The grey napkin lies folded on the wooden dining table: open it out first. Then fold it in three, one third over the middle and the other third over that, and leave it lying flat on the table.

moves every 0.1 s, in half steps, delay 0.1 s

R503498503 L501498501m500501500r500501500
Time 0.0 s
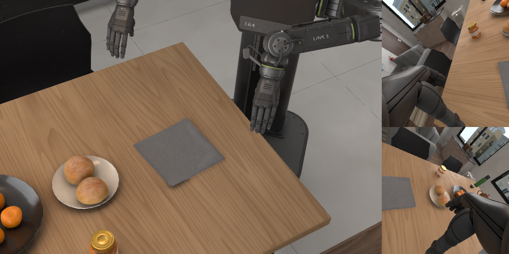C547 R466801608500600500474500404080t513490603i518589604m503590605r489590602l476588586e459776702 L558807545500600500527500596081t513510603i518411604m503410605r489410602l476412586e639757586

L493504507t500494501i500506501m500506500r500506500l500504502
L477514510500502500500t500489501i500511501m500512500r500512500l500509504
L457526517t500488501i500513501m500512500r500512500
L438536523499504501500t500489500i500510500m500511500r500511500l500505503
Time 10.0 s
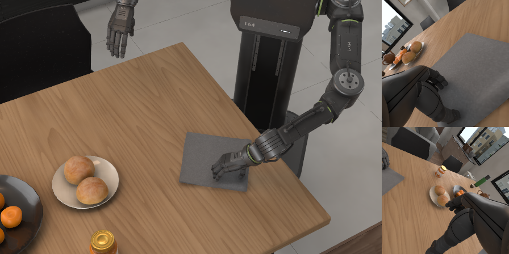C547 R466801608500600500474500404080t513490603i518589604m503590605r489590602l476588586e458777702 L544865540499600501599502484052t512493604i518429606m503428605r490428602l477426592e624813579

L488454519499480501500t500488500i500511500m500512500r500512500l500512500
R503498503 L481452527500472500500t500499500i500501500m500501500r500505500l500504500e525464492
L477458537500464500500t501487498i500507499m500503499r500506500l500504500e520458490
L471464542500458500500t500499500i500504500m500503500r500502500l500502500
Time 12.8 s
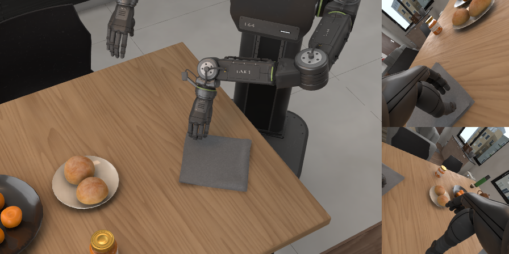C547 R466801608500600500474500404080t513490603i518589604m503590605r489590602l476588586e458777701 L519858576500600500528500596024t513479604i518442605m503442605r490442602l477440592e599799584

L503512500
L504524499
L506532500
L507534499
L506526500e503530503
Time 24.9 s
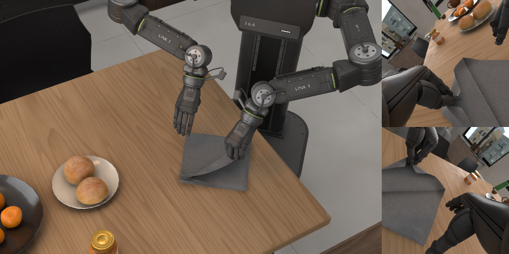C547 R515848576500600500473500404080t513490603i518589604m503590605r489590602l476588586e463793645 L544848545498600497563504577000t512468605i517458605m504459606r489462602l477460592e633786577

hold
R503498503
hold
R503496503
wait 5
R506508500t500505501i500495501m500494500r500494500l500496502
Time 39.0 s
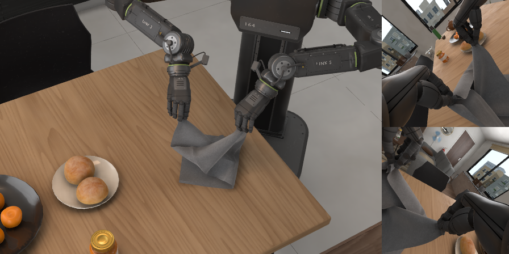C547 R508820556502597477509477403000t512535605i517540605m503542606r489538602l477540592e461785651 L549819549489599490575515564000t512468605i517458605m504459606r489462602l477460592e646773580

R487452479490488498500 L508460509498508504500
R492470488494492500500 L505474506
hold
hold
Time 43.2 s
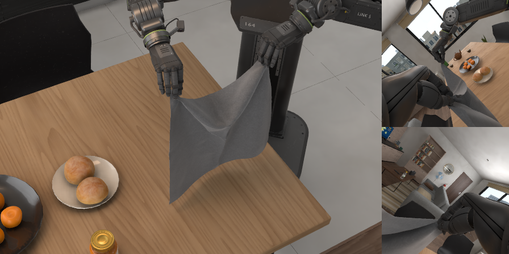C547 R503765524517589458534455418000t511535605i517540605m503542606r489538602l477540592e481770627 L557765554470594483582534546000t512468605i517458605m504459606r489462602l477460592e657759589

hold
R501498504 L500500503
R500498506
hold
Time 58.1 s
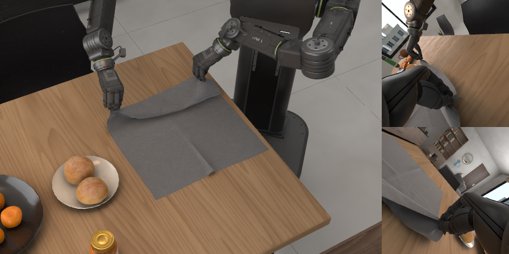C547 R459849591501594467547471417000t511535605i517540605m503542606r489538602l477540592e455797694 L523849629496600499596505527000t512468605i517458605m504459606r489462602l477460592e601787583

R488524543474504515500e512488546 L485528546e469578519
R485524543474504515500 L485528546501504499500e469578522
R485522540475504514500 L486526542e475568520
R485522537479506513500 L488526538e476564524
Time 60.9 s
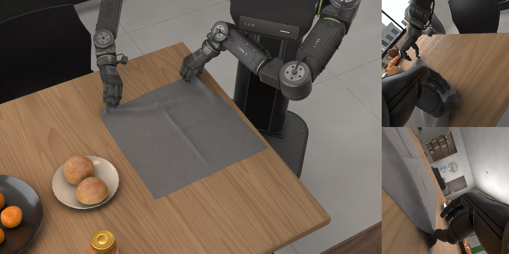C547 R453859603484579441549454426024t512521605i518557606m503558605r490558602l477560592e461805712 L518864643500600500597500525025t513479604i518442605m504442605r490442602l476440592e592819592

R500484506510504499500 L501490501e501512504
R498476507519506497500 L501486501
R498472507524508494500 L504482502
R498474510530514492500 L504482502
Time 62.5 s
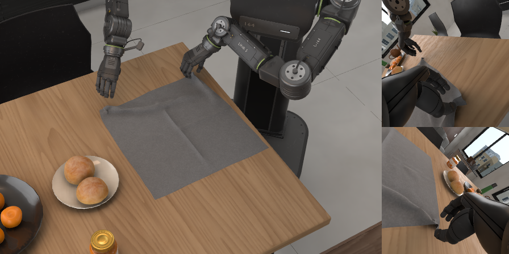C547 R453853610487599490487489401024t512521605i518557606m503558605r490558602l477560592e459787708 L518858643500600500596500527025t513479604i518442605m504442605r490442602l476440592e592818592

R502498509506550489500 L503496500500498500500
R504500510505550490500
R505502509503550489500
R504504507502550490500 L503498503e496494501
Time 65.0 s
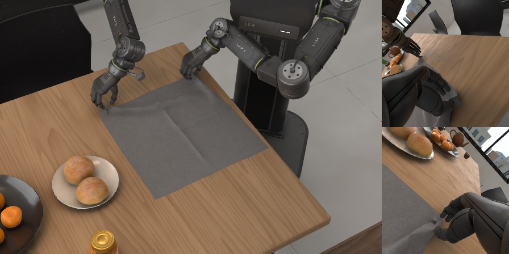C547 R449862604501600500414501449021t513522605i518556606m503556605r490556602l477558592e454800688 L517863644500600500596500528017t513475604i518446605m503445605r490445602l477444592e591820594

R501520499 L501516501t501493498i500504499m500502499e508532509
Lt500501500i500501500m500501500
Li500499500
hold
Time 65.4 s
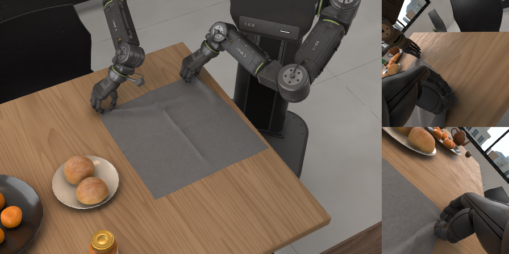C547 R449866603500600500414500449021t513522605i518556606m503556605r490556602l477558592e454801687 L517865644500600500596500528011t513471603i518448605m504446604r490445602l477444592e592824595

hold
hold
Rt500503500i500497500m500498501r500497500l500497500 Lt500498500i500501500m500502500r500503500l500503500
Rt500505500i500494500m500496501r500495500l500495500 Lt500496500i500503500m500504500r500505500l500505500
Rt500506500m500495500r500495500l500495500 Lm500504500r500505500l500505500
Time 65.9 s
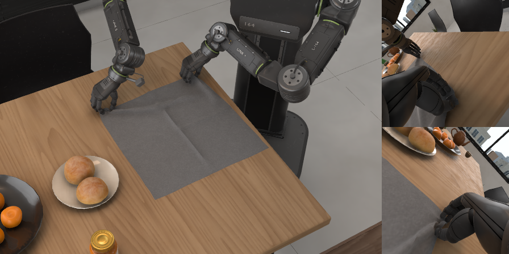C547 R449866603500600500414500449020t513523605i518555606m503556605r490556602l477558592e454801687 L517866644500600500596500528016t513475604i518447605m504446605r490446602l477445592e592824595

R501500501t500506500i500494500m500494500r500495500l500494500 Lt500496500i500504500m500504500r500505500l500505500
Rt500505500i500494500m500494500r500495500l500494500 Lt500496500i500504500m500504500r500505500l500505500
Rt500506500i500494500m500495500r500495500l500494500 Lt500496500i500504500m500504500r500505500l500506500
Rt500507499i500493499m500494499r500495500l500494500 Lt500496500i500505500m500505500r500506500l500506500
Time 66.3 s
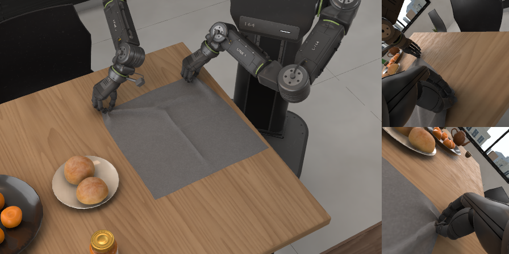C547 R449865603500600500414500449008t513528605i518548606m503549606r490549602l477550592e454801687 L517866644500600500596500529006t513470604i518450605m504452605r490453602l477451592e592824595

Rt500508499i500493499m500494500r500495500l500494500 Lt500496500i500505500m500505500r500506500l500506500
Rt500509499i500494499m500495500r500494500l500494500 Lt500496500i500507499m500505500r500506500l500505500
Rt500504499m500495500r500494500l501495500 Lt500496500i500508499m500505500
Rt501509498i499497499m501498499 Lt500495500i500504499m500505500
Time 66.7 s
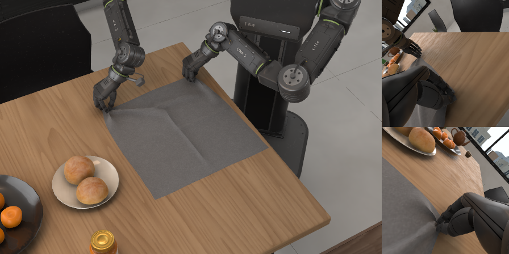C547 R449865603501600500414501449000t512530606i518543606m503543606r490543603l476543592e454801687 L517865644500600500596500529000t513466605i518452606m503457605r490460603l477459592e592824595

Rt501515496i499494498m501496498 L504502502t500493499m500505499
Rt502520494i499492497m501495498 Lt500493498i499506498m500503498
Rt502520493 Lt500489496i499509498m500504498
Lt501485494i499511496m501505497
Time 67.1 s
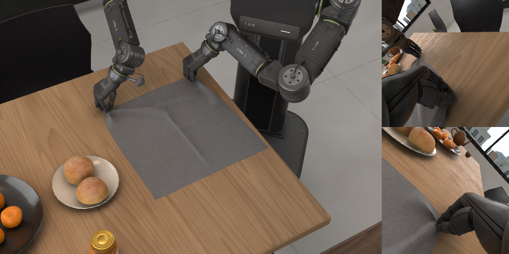C547 R449865603501600500414501449000t513531606i519542606m503542606r490539603l477540592e454801687 L517865644500600500596500529000t513466606i518454607m503459606r490462603l477460592e592824595

Rm500494497 Lt501484494i499512496
Ri498491496 Lt501483494
hold
hold
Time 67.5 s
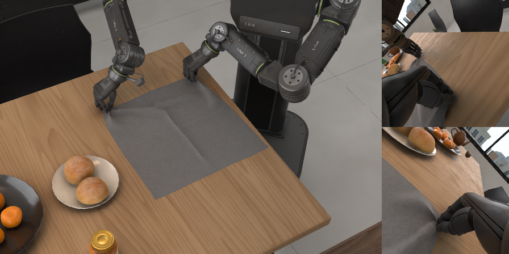C547 R449865603501600500414500449000t513531606i519542606m503542606r490539602l477540592e454801687 L517865644500600500596500529000t513467606i518455606m504459606r490462603l477460592e592824595

hold
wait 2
R501494499503496503500 L503496500504500502500
R503486497504492504500 L503488497508500503500
R506476495505484509500t501519494 L506478495514500506500
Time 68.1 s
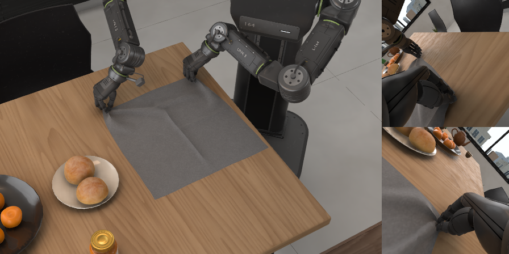C547 R449865603500600501415500447000t513532606i518543606m502542606r490539602l477540592e454801687 L517865644499600502596500529000t513466606i519455606m504459606r490462603l477460592e593825594

R507466493506478510500 L509468492518500511500
R510456491510472515500 L512458487523500514500
R513450488513468518500 L514454482529498517500
R517448483517466519500 L515452478534498518500
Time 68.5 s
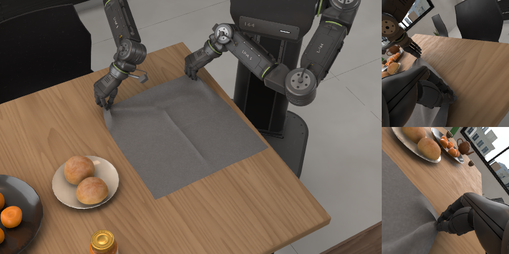C547 R450860602494600505422498438000t513532606i518544606m502542606r490539602l477540592e454801687 L518860642494599511596503529000t513466606i519455606m504459606r490462603l477460592e597825592

R520448480519464521500 L517452474537498521500
R523450477521464521500e497496470 L519454473540500521500
R524454473523466523500e496490463 L520456471540500521500
R526458472521470521500e497474452 L522462470536500519500
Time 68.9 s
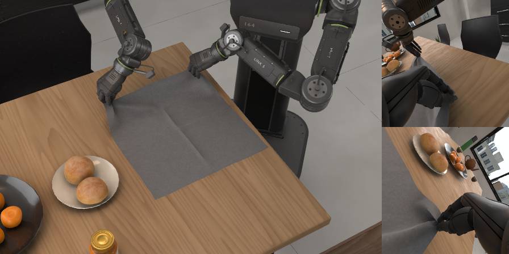C547 R453851598479597514437497422000t513532606i518544606m502542606r490539602l477540592e454800683 L520851638482592534595507531000t513466606i519455606m504459606r490462603l477460592e611828588

R524464473522472518500e499454448 L522468470532498517500e553508493
R523466472523474520500e502436442 L522472470532498517500e566512492
R523466472524474521500e507424435 L523472469533498519500e570516497
R525466467525474526500e514416426 L525474465536500519500
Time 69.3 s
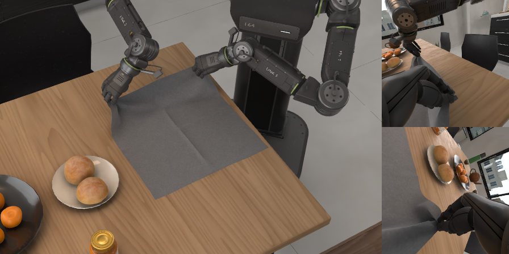C547 R456847594468592520449501414000t513533606i518544606m502541606r490539602l477540592e454795677 L523847635475584548594510533000t513466606i519455606m504459606r490462603l477460592e619830586

R528470465527474527500e520420420 L528478462537500521500
R528474462527474527500e527426417 L528482459538498522500
R528480462527474527500e532436418 L529486458538498522500
R531484462528474529500e536440420 L529488458538498522500
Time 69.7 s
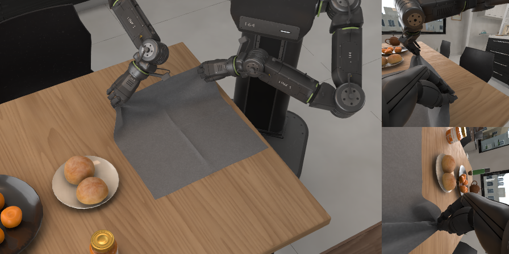C547 R460842589452583527461508408000t512534606i519544606m503537604r490539602l477540592e456782665 L526843629466570563593513535000t513466606i519455606m504459606r490462603l477460592e631832586

R532486461527474530500e542448417 L531492456539498519500
R534490457528474529500e547454415 L532494455539498519500
R538492450528474529500e558458408 L535496450537498521500
R544500442530476527500e567470400 L539504441536498519500
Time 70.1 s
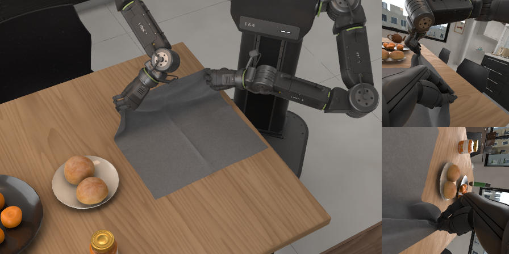C547 R464840582435570531473517405000t512534606i519544606m503537604r490539602l477540592e463773652 L531841622459551576591515539000t513466606i519455606m504459606r490462603l477460592e642833588

R552516429531478526500e577488388 L547516429536498519500
R557534420531480523500e585514382 L553532424532500517500
R556552418531484520500e587532387 L553546424525500516500
R551564425527486516500e584550399 L548556433516500512500m500505497
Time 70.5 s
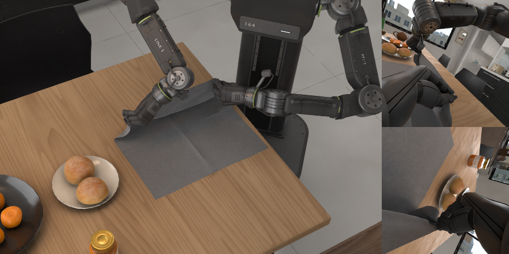C547 R471842571423554534481531407000t512534606i519544606m503537604r490539602l477540592e474770635 L537844611454532583589516543000t513466606i519455606m504459606r490462603l477460592e651840595

R540568440521492511500e573556419 L538558447
R531564456515494508500 L528554462
R520552471510498505500 L520544477
R512538484 L511532488
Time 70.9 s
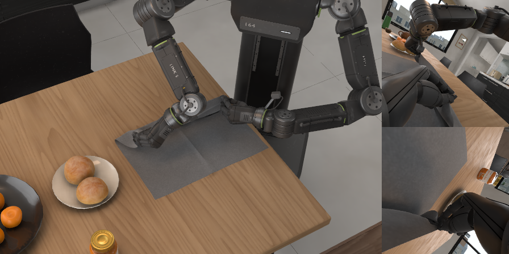C547 R477853561418544537482541411000t512534606i519544606m503537604r490539602l477540592e486778620 L543852602452525584588518544000t513466606i519455606m503459606r490462603l477460592e653847602

hold
L503508500
hold
hold
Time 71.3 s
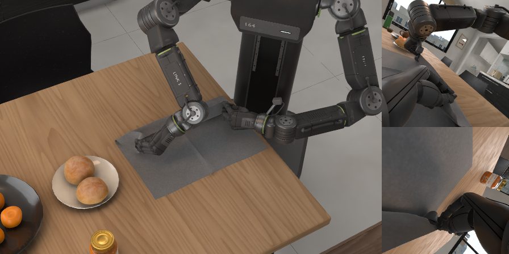C547 R479856559418543537482542411000t512534606i519544606m503537604r490539602l477540592e490782617 L544856600452525584588518545000t513466606i519455606m503459605r490462603l477460592e653849603

hold
R499500501
R502502496501498501500 L501500501
R505506490 L504502496
R508510485 L509504489
R511512482500496503500 L511506485
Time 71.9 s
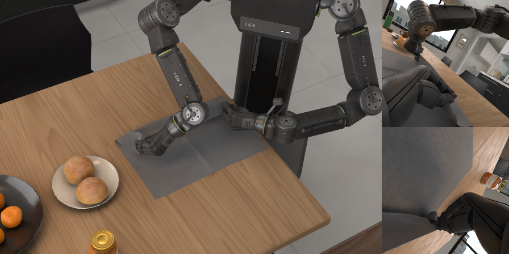C547 R479857559417542537482542411000t512534606i519544606m503537604r490539602l477540592e490783617 L545856600452525584588518544000t513466606i519455606m503459605r490462603l477460592e653849603

R512512481 L511506485
R509510484 L509504489
R506508489 L505502493
R503502495500498500500
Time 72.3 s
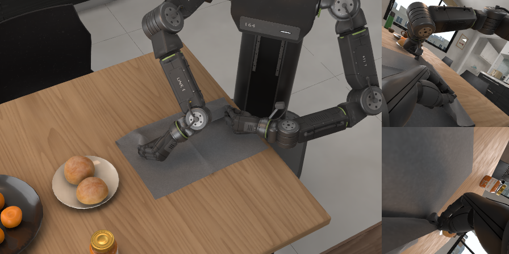C547 R481859555416541536483542411000t512534606i519544606m503537604r490539602l477540592e494786614 L546857596452525584588518545000t513466606i519455606m503459605r490462603l477460592e654849603

hold
R499498501
hold
hold
R492486509499500499500 L497488511
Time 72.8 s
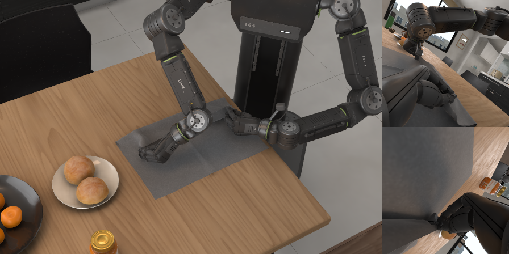C547 R481859555416541535484543411000t512534606i519544606m503537604r490539602l477540592e494786614 L547857596452525584588518545000t513466606i519455606m503459605r490462603l477460592e653849603

R488470519496500498500 L493476519
R481452533495502497500 L485462532
R475438544493502495500e457444539 L481450541499500499500
R467426556489504494500 L473438554497500497500
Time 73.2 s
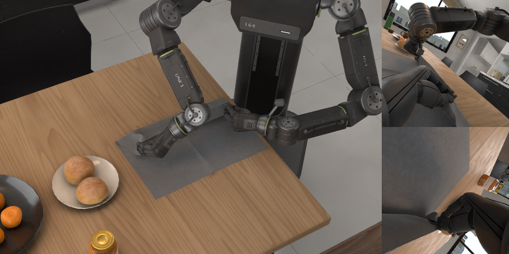C547 R479855557416542535484541410000t512534606i519544606m503537604r490539602l477540592e491783616 L545854598452525584588518545000t513466606i519455606m503459605r490462603l477460592e654848603

R461416564488506492500 L468430560495500497500
R458412573484508491500e434430583 L463426570492502494500e488454454
R456416577481510488500e434436591 L462430574489502491500
R456436577480510486500e437454591 L460448576489502491500
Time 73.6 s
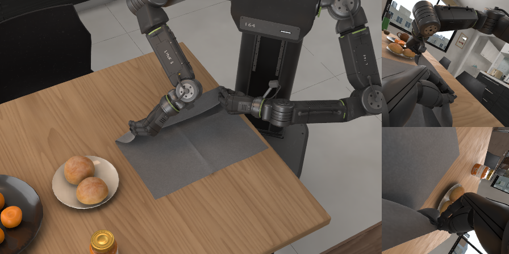C547 R473841569420550533483534407000t512534606i519544606m503537604r490539602l477540592e479770630 L539842609453530583588517544000t513466606i519455606m503459605r490462603l477460592e653841596

R459462574480512486500e441474587 L463468573488502492500
R467484562484510488500 L468486563
R473496548488508492500 L476498551492500497500
R484500530 L485500535
